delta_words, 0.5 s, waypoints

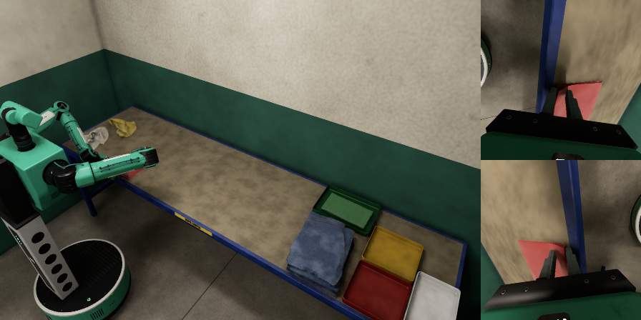R -751 1446 1615, 30 85 44, -48 53 -70, 21. L -876 1446 1698, 30 85 43, 48 -53 70, 20. Base. Camera 1470, 0 63 78, 100 0 0

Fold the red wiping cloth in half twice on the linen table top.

R left 7 up 2 near 11 tipnear 2 tipleft 1 close 1 L left 6 up 2 near 10 tipnear 2 tipleft 1
